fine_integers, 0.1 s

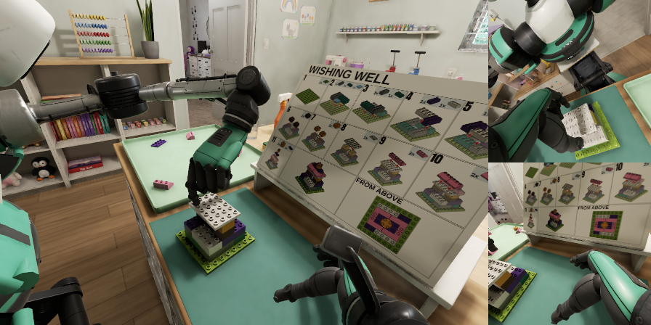R 463 -292 64, 0 70 -72, 100 0 0, 96, tips 15 -12 123, 21 106 124, 4 106 125, -13 107 122, -28 104 102. L 437 -80 124, 0 0 -100, 100 10 0, 44, tips 15 -6 124, 15 -87 125, 6 -43 75, -10 -40 66, -22 -39 60. Camera 222 -382 393, 63 62 -48, 72 -70 4
46255,-29187,6361,-17677,-17665,-7156,9600,1497,-1196,12309,2108,10566,12423,398,10620,12530,-1252,10670,12162,-2813,10437,10222,43704,-8001,12416,21110,23227,-27,4392,1509,-606,12449,1499,-8674,12532,582,-4320,7462,-984,-3984,6569,-2158,-3905,5962

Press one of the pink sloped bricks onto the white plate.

46266,-29164,6354,-17682,-17668,-7153,9600,1493,-1193,12310,2112,10562,12425,393,10616,12531,-1256,10666,12164,-2816,10434,10224,44500,-6279,12949,19153,24908,-84,2261,1561,-1588,12444,1548,-7669,12517,582,-4320,7264,-985,-4030,6468,-2101,-3905,5866
